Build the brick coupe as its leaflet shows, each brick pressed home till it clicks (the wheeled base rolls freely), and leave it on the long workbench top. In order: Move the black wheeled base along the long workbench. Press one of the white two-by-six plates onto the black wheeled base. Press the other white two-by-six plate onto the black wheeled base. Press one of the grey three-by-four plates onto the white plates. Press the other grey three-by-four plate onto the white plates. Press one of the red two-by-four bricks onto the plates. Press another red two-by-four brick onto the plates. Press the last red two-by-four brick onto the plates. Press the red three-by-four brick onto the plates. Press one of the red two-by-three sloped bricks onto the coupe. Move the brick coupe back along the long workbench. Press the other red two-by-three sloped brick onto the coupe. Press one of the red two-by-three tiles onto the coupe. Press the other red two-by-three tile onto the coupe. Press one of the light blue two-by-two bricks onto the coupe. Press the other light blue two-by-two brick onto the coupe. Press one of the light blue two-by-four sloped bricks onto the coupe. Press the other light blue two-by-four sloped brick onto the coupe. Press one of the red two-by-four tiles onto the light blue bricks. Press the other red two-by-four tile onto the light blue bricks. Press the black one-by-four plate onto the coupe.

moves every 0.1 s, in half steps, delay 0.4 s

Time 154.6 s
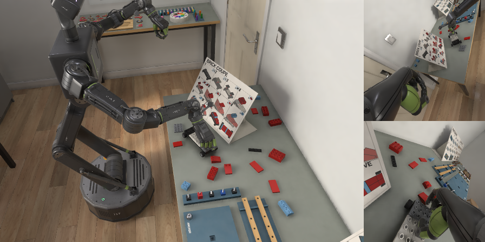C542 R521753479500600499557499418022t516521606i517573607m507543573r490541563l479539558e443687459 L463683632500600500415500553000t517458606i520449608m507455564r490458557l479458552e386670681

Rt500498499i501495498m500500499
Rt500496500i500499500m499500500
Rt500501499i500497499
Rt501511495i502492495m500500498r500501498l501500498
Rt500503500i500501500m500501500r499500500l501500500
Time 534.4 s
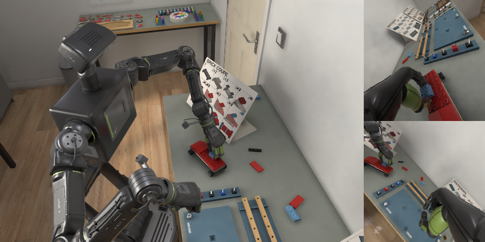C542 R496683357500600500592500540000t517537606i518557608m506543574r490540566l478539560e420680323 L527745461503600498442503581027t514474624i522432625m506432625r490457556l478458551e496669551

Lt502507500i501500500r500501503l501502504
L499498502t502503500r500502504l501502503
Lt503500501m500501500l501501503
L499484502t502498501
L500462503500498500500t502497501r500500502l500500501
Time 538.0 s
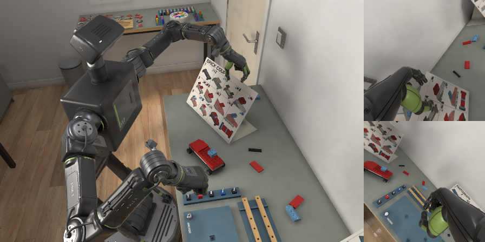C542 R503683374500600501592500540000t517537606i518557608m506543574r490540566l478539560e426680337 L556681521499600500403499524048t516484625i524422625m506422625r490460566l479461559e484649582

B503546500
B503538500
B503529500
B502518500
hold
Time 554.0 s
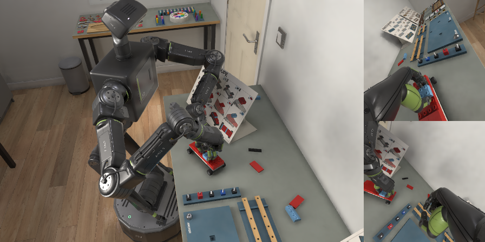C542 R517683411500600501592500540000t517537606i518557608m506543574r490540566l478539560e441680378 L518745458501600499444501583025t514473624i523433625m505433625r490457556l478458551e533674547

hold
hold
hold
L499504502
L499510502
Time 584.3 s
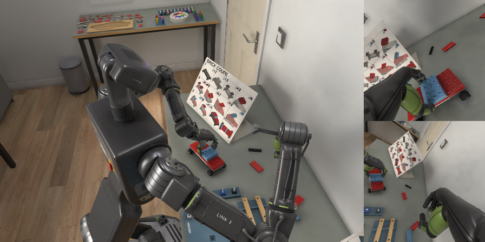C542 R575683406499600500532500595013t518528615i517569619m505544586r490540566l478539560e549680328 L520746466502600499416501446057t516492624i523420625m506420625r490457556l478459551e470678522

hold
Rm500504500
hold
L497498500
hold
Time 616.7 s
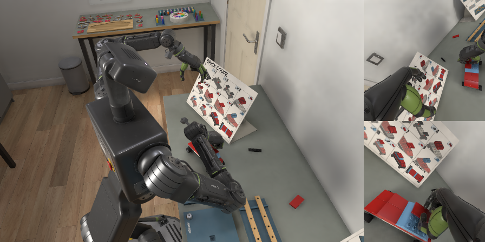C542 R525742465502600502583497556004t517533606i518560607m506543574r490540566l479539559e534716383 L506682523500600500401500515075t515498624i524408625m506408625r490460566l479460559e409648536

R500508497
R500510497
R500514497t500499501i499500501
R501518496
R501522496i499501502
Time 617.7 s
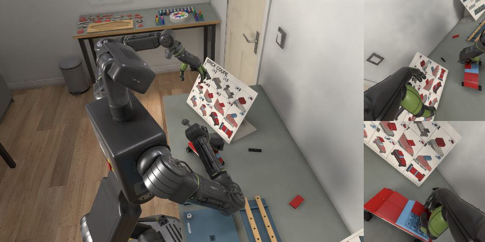C542 R526745465500600502583499556003t517533605i518560606m506543575r490540566l479539559e534717381 L505682523500600500401500515075t515498624i524408625m506408625r490460566l479460559e409648536

Ri499504505
hold
Rt500500501
Ri499503502
hold
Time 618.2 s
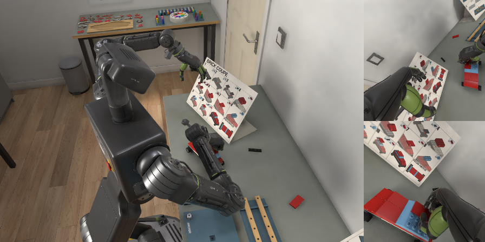C542 R526744465501600503583498556006t518532607i518562609m506543575r490540566l479539559e534717381 L505683523500600500401500515075t515498624i524408625m506408625r490460566l479460559e409648536

hold
R502484494499506502500t500498500i499505501
R510464490499512502500t499488499i498516500
R534454475500520500500t498488499i498513498
R557458455500530497500i500506498
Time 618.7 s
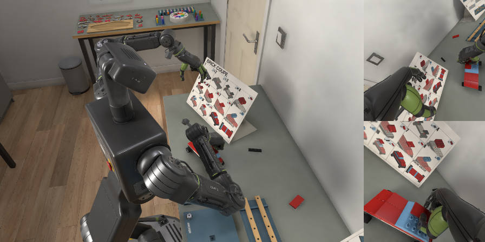C542 R526744465501600503583498556005t518532607i518562609m506543575r490540566l479539559e534717381 L505682523500600500401500515075t515498624i524408625m506408625r490460566l479460559e409648536

R569470442500536497500t499498500i500499499e522486471
R574482438500536500500
R576492440500536500500
R576500440498538499500
R578502441498538499500
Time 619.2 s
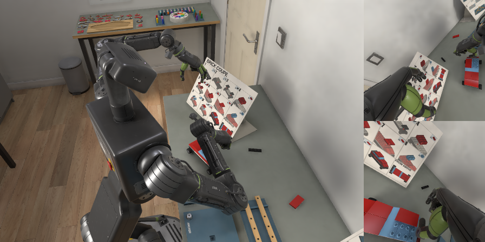C542 R535736459502600502592498539024t516520607i516575608m506543575r490540566l479539559e535716381 L506682523500600500401500515075t515498624i524408625m506408625r490460566l479460559e409648536

R578504444500536500500e513490467
R578506444500536500500e513488467
R578506441498536499500e509490472
R576506442498536499500e507492478
R575506444500536500500e509492482
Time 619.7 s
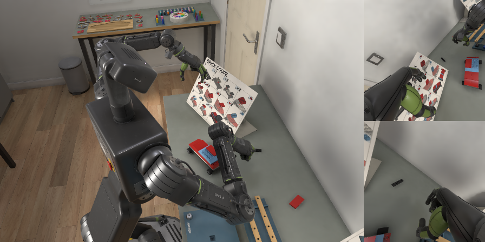C542 R557735443502600501600498505023t516521607i516574608m506543575r490540566l479539559e539714370 L506682523500600500401500515075t515498624i524408625m506408625r490460566l479460559e409648536

R575504444500536500500e509488484
R576502442498536499500
R579504442498538499500
R579510442498538499500
R578516441500536497500
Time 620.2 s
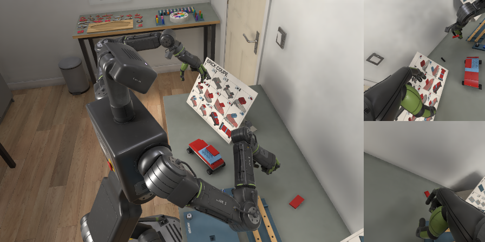C542 R578737427501600500596499470023t516521607i516574608m506543575r490540566l479539559e542711362 L506683523500600500401500515075t515498624i524408625m506408625r490460566l479460559e409648536

R572524442500536497500
R563536447500534500500
R551544459500532500500
R530546477500522497500e502498517
R509542494500510497500
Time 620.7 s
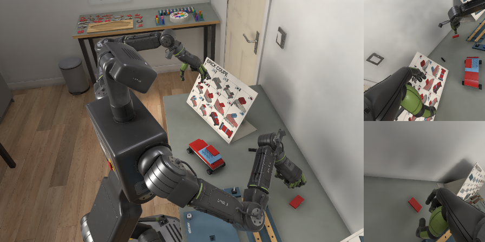C542 R600741412502600499579498439023t516521607i516574608m506543575r490540566l479539559e544708361 L506683523500600500401500515075t515498624i524408625m506408625r490460566l479460559e408648536

R498524499
hold
R498500499
hold
R498498499
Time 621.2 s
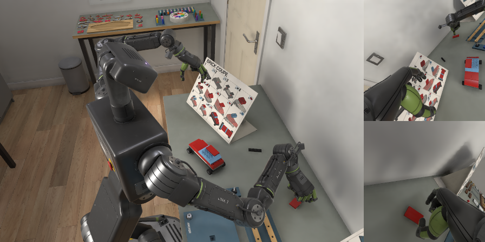C542 R610752405501600498565498424023t516521607i516574608m506543575r490540566l479539559e545708364 L506682523499600500401500515075t515498624i524408625m506408625r490460566l479460559e408648536

hold
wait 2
R500514500
R502532501500502500500
R500542503
R500540500
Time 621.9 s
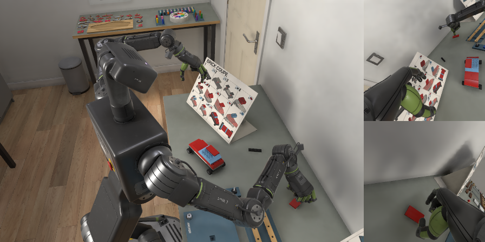C542 R610752405502600498565497424023t516521607i516574608m506543575r490540566l479539559e544708364 L506682523500600500401500515075t515498624i524408625m506408625r490460566l479460559e408648536

R498534499
R498524499
R500512497
hold
hold
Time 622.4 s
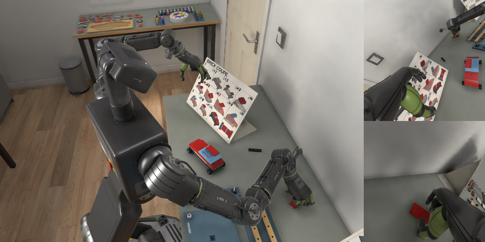C542 R610761405501600498564497423023t516521607i516574608m506543575r490540566l479539559e543710367 L506682523499600500401500515075t515498624i524408625m506408625r490460566l479460559e408648536

Rt501505500i501495500
hold
Ri501495500
Ri500495500
Rt500501500i500495500
Rt500498499i500499499
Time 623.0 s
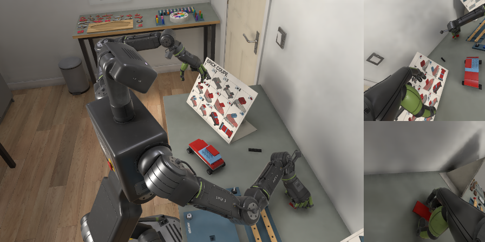C542 R610764405502600498564497424021t516522607i517573608m506543575r490540566l479539559e542711368 L506682523500600500401500515075t515498624i524408625m506408625r490460566l479460559e408648536

Rt500502498i501497498m500500498r500500499l500500499
Rm500500497r500500497l500500498
Rt500505499i500496499m500500497l501500497
Rt500505499i500494499m500500497r500500497
Rt500505498i501493498m500500497r500500497l501501498
Rt500506498i501492497m500500497l500500498
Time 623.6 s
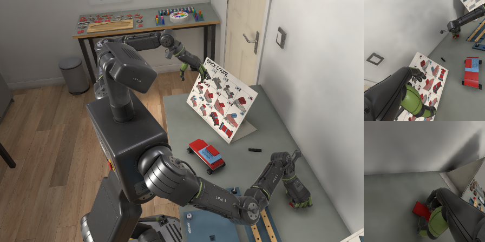C542 R610764405502600498564497424016t517524606i517567607m506543574r490540566l479539559e542711368 L506682523500600500401500515075t515498624i524408625m506408625r490460566l479460559e408648536

Rt500507497m500500497r500500497l500500498
R497496498i502491496m500500497l500501498
R497476498500496500500t501508497m500500497r500501497l501501498
R493452500500490500500
R472440514500480500500t500508497m500501498r500501498l500501498
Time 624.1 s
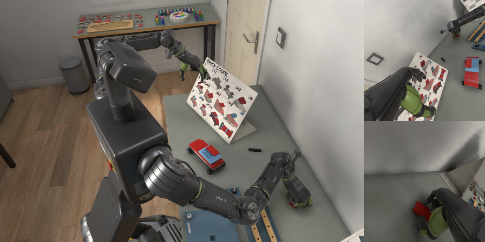C542 R610764405502600498564497424015t517525607i517567608m506543569r490540561l479539555e542711368 L506682523500600500401500515075t515498624i524408625m506408625r490460566l479460559e408648536

R446440532500470500500
R427448540500464500500e496504472
R416458544500464500500m500501498r500501499l500501499e494504478
R414466548500464500500e493508490
R414470550499462502500e492508497
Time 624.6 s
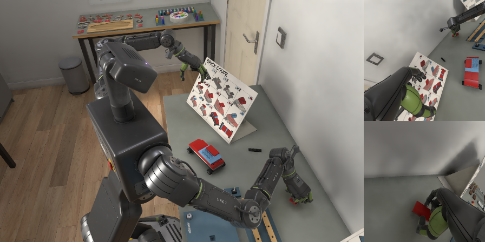C542 R607756407502600498570497429015t517525607i518567608m507544565r490541558l479541552e542710363 L506682523499600500401500515075t515498624i524408625m506408625r490460566l479460559e408648536

R414476550500462503500e494508505
R415478553502462501500
R414478550500462500500
R414478548499462502500
R413480549500464503500
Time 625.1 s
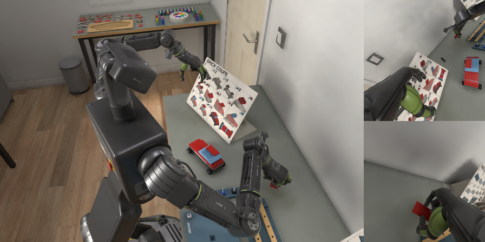C542 R585745419503600498590496457016t517525607i518567608m506545562r490542556l478542551e540712358 L506682523499600500401500515075t515498624i524408625m506408625r490460566l479460559e408648536

R413480552502464501500e497504533
R414478550500462500500e499500537
R415478549500462500500e507492538
R415482549502462501500e513484542
R414484548502464501500e509486547
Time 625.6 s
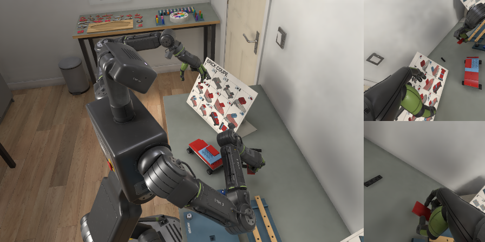C542 R561739434503600499600497492016t517525607i518567608m506545562r490542556l478542551e538715363 L506682523500600500401500515075t515498624i524408625m506408625r490460566l479460559e409648536

R414488548499464502500e497494553
R415492549499462502500e489500552
R423508545502464501500e483506540
R434522538502468501500e483510525
R457534523502476501500e488510506
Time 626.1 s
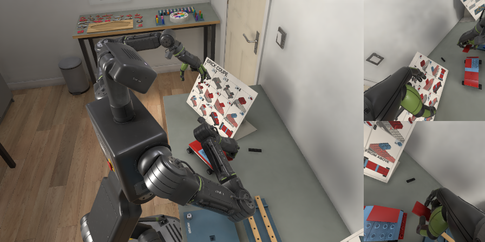C542 R538734448504600501596496527016t517525607i518567608m506545562r490542556l478542551e540713374 L506683523499600500401499515075t515498624i524408625m506408625r490460566l479460559e409648536

R481538508502486501500e493510490
R496526499e496506489
hold
hold
hold
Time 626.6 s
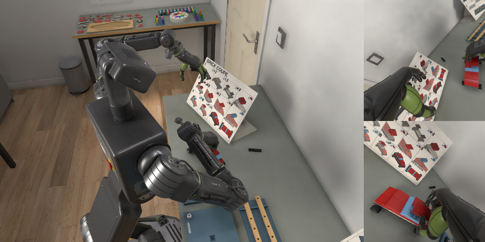C542 R519738460503600501583497555016t517525607i518567608m506545562r490542556l478542551e536714383 L505683523500600500401500515075t515498624i524408625m506408625r490460566l479460559e409648536

hold
hold
R503500492
R504504491
R503504492
hold
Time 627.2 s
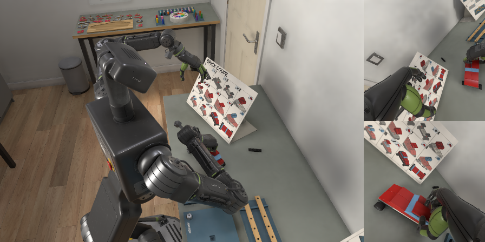C542 R518742460502600502582497557016t517525607i518567608m506545562r490542556l478542551e536715382 L505683523500600500401500515075t515498624i524408625m506408625r490460566l479460559e409648536

R498500499
hold
hold
hold
hold
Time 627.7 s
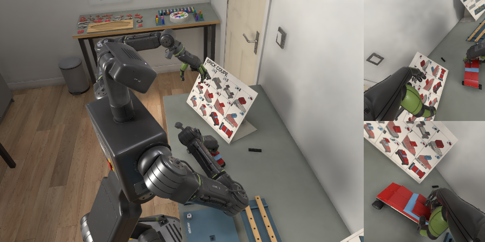C542 R519743459502600502582497557016t517525607i518567608m506545562r490542556l478542551e536715380 L506682523500600500401500515075t515498624i524408625m506408625r490460566l479460559e409648536

hold
R500498497500498500500
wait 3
R498500499
hold
R500502497
R500502497
R501502498
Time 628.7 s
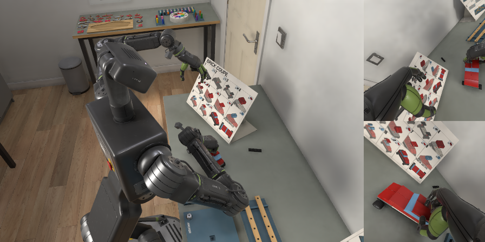C542 R519743459502600501581497558016t517525607i518567608m506545562r490542556l478542551e536715380 L506682523500600500401500515075t515498624i524408625m506408625r490460566l479460559e409648536

R501502498
R501502498
R500504497
R500498497
hold
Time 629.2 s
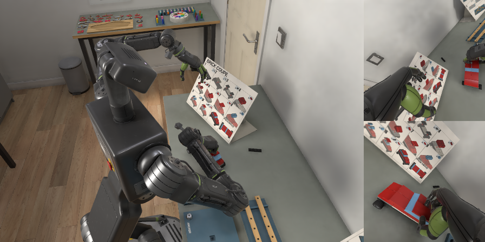C542 R519744460502600501581497558016t517525607i518567608m506545562r490542556l478542551e536716380 L506682523500600500401500515075t515498624i524408625m506408625r490460566l479460559e409648536

hold
hold
hold
hold
hold
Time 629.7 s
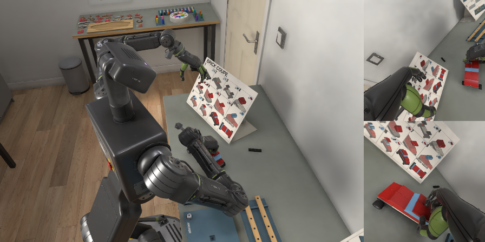C542 R519744460502600501581497558016t517525607i518567608m506545562r490542556l478542551e536716380 L506682523500600500401500515075t515498624i524408625m506408625r490460566l479460559e409648536

R500494497
R500492497
R500494497500502500500
R499496494500504500500
hold
hold
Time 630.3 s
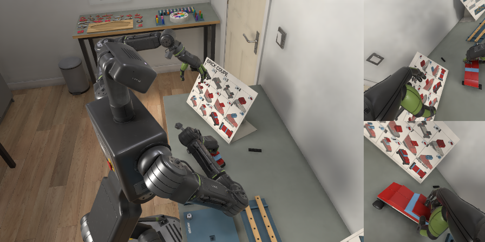C542 R519744460502600501581497558016t517525607i518567608m506545562r490542556l478542551e536716380 L506682523500600500401500515075t515498624i524408625m506408625r490460566l479460559e409648536

hold
R501500498
hold
R501500498
R501502498
R501502498
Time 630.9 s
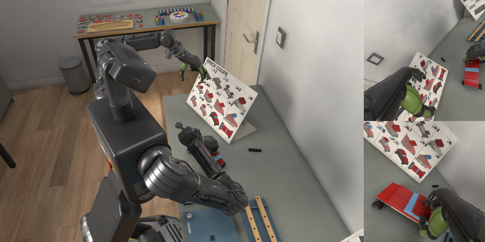C542 R519743459502600501582497557016t517525607i518567608m506545562r490542556l478542551e535716380 L506682523500600500401500515075t515498624i524408625m506408625r490460566l479460559e409648536

R501502498
R501504498t501508497r499501499
hold
R500498497
hold
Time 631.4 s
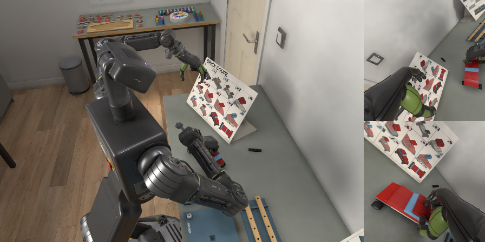C542 R520744459502600501582497557016t517525607i518567608m506545562r490542556l478542551e535716380 L505682523500600500401500515075t515498624i524408625m506408625r490460566l479460559e409648536

R501498498
hold
hold
hold
Rt501506498i501494498
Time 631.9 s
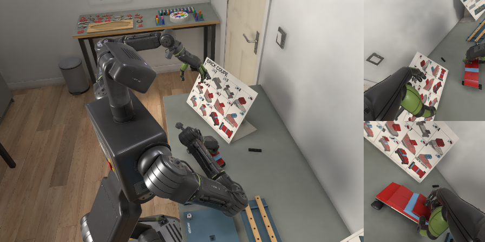C542 R520744459502600501582497557016t517525607i518567608m506545562r490543556l478542551e535716380 L506683523499600500401500515075t515498624i524408625m506408625r490460566l479460559e409648536

Rt500502499i500498499
R500496497t500499500i500501500
Rt500497500i500503500
hold
Rt500499500m500499502r500499502l500499501
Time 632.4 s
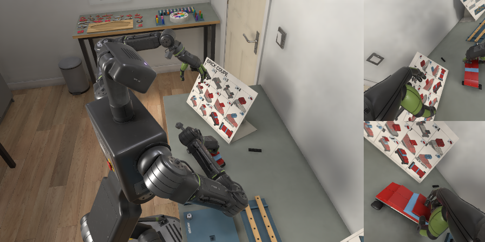C542 R520744459502600501582497557016t518525607i518567608m506545562r490543556l478542551e535716380 L505682523500600500401500515075t515498624i524408625m506408625r490460566l479460559e409648536

Ri499501500m500498507r500499504l500498504
R498494496m500498507r500498507l501497504
R498490496t499501499m500499507l501499505
Rm500500505r500500502
Rm500501504r500500502l500500503
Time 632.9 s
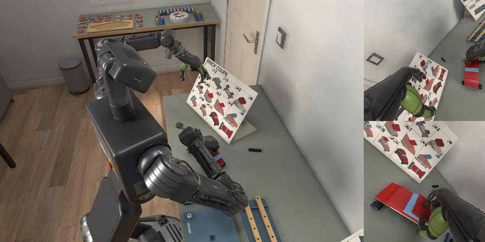C542 R520744459502600501582497556019t517522607i518570608m507544564r490542557l478541551e535716380 L506683523500600500401500515075t515498624i524408625m506408625r490460566l479460559e409648536

Rr500500502l501499502
Rl500500502
Rt501505500i500495500r500500502
Rl500500501
Ri501495500
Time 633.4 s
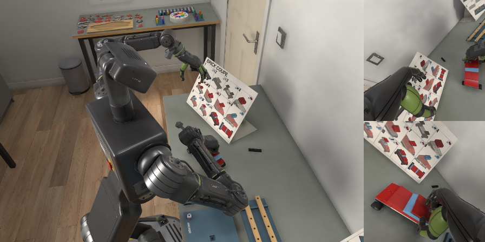C542 R520743459502600501582497557018t516523606i517570608m507543574r490541563l478539558e536716380 L506682523500600500401500515075t515498624i524408625m506408625r490460566l479460559e409648536

Ri500495500
Rt500501500i500496500
Rt500502500
Rt500503500
Rt500501499i500498498
Rt500504498i501495497m500500497r500500498l501501498
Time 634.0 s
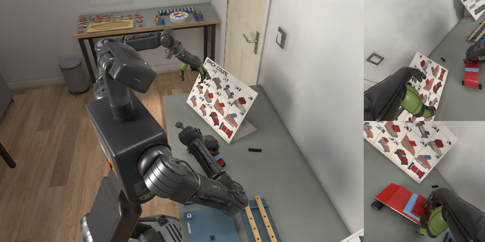C542 R520743459502600501582497557010t517528606i518564608m507544574r490540566l478539560e536716380 L506682523500600500401500515075t515498624i524408625m506408625r490460566l479460559e409648536

R501498496498500503500t500501499i500499499m499500500r501500500l501500500
R502498494496500505500t500503499i500498499m500500499r500500499l500500499
R501504496t500499502i499503502m500500502r500500501l500500501
R501508496l500500501
R500510497t500499501
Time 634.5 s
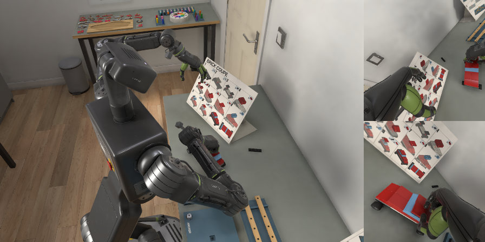C542 R520743459502600501582497557005t517532605i518560606m507544573r490540565l479539559e536716380 L506682523500600500401500515075t515498624i524408625m506408625r490460566l479460559e409648536

R500510497
R500514497
R501518496t500499501
R501520496i499502502
R499524494
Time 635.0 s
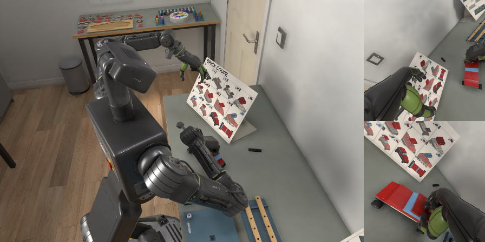C542 R520744459500600500582500557004t517533606i518560607m506544574r490540566l479539560e535716380 L505682523500600500401500515075t515498624i524408625m506408625r490460566l479460559e409648536

R499526494i499503503
R500528493t500498503
R500532493
R500538493i499504504
R503500500500500500500t500497504i499504505
